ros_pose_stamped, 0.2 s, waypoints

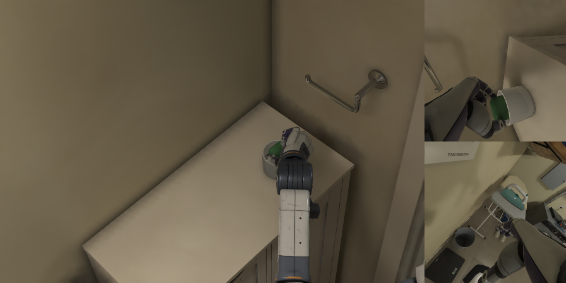R 518 -389 257, 0 0 -100, 100 0 0, 96, tips 15 -12 123, 21 106 124, 4 106 125, -13 107 122, -28 104 102. L 607 79 79, 78 -8 -62, 11 99 0, 30, tips 13 -16 124, 14 -78 125, 6 -45 63, -10 -43 56, -22 -42 51. Camera -30 877 1396, 46 -42 -78, -74 -67 -7
right_pose: {position: {x: 0.5182, y: -0.3891, z: 0.2566}, orientation: {x: 0.707, y: 0.707, z: 0.000, w: 0.000}}
right_gripper: {position: 0.0960}
right_thumb: {thumb_x: 0.0149, thumb_y: -0.0119, thumb_z: 0.1231}
right_index: {index_x: 0.0211, index_y: 0.1056, index_z: 0.1242}
right_middle: {middle_x: 0.0039, middle_y: 0.1062, middle_z: 0.1253}
right_ring: {ring_x: -0.0126, ring_y: 0.1067, ring_z: 0.1216}
right_little: {little_x: -0.0281, little_y: 0.1044, little_z: 0.1022}
left_pose: {position: {x: 0.6069, y: 0.0793, z: 0.0788}, orientation: {x: 0.047, y: 0.898, z: -0.023, w: 0.437}}
left_gripper: {position: 0.0304}
left_thumb: {thumb_x: 0.0132, thumb_y: -0.0160, thumb_z: 0.1241}
left_index: {index_x: 0.0144, index_y: -0.0782, index_z: 0.1251}
left_middle: {middle_x: 0.0061, middle_y: -0.0447, middle_z: 0.0629}
left_ring: {ring_x: -0.0098, ring_y: -0.0429, ring_z: 0.0560}
left_little: {little_x: -0.0219, little_y: -0.0418, little_z: 0.0505}

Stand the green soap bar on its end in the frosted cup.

right_pose: {position: {x: 0.5183, y: -0.3892, z: 0.2566}, orientation: {x: 0.707, y: 0.707, z: 0.000, w: 0.000}}
left_pose: {position: {x: 0.6071, y: 0.0794, z: 0.0788}, orientation: {x: 0.044, y: 0.897, z: -0.021, w: 0.439}}
left_gripper: {position: 0.0446}
left_thumb: {thumb_x: 0.0141, thumb_y: -0.0025, thumb_z: 0.1232}
left_index: {index_x: 0.0150, index_y: -0.0898, index_z: 0.1251}
left_middle: {middle_x: 0.0061, middle_y: -0.0437, middle_z: 0.0658}
left_ring: {ring_x: -0.0098, ring_y: -0.0419, ring_z: 0.0580}
left_little: {little_x: -0.0219, little_y: -0.0408, little_z: 0.0515}
